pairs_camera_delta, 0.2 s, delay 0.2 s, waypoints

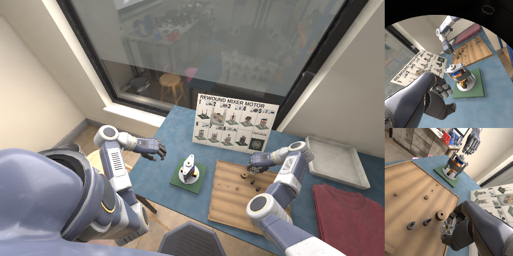R 311 216 739, 0 64 77, -97 -20 16, 15, tips 15 25 124, 16 66 125, 6 43 65, -10 41 58, -21 41 53. L -160 141 674, 20 59 78, -97 23 7, 19, tips 15 -30 125, 21 -64 125, 4 -65 126, -12 -65 122, -28 -67 109. Base. Camera 764, 0 -63 -77

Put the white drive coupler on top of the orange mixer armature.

R: position x=-75 y=-28 z=-33 rotation rx=+0.1 ry=-10.1 rz=-11.8 grip=-14 thumb thumb_x=+1 thumb_y=+13 thumb_z=-3 index index_x=+1 index_y=-13 index_z=-4 middle middle_x=+0 middle_y=+1 middle_z=-2 ring ring_x=+0 ring_y=+0 ring_z=-1 little little_x=+0 little_y=+0 little_z=+0 | L: position x=+0 y=+0 z=+0 rotation rx=+0.0 ry=-0.5 rz=-0.4 thumb thumb_x=+0 thumb_y=+0 thumb_z=+0 index index_x=+0 index_y=+0 index_z=+0 middle middle_x=+0 middle_y=+0 middle_z=+1 ring ring_x=+0 ring_y=-1 ring_z=+0 little little_x=+0 little_y=+0 little_z=+0 | base forward=+0 left=+0 turn_left=+0.0
